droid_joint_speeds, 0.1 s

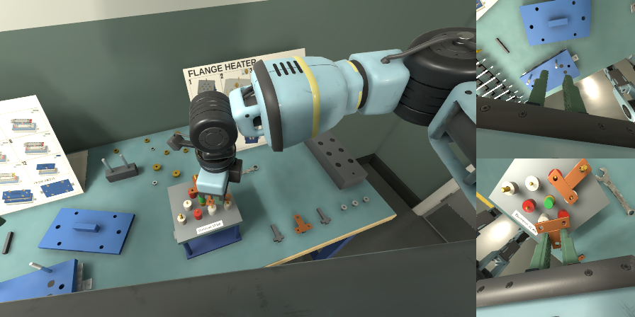R joints 108 14 -103 105 91 -78 18, 378 -2 182, -1 0 -100, 96 -29 -1, 17. L joints 128 84 -111 125 94 -91 10, 339 398 251, 0 0 -100, -53 -85 0, 25. Torso joints 493. Base. Head -7 50. Camera 122 -9 612, 63 -8 -77, -12 -99 0

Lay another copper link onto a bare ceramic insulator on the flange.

[-0.03, 0.03, -0.03, 0.03, -0.05, 0.03, 0.00, 1.00, 0.00, 0.00, 0.00, 0.00, 0.00, 0.00, 0.00, 0.77, 0.000, 0.000, 0.000, 0.00, 0.00, 0.00]
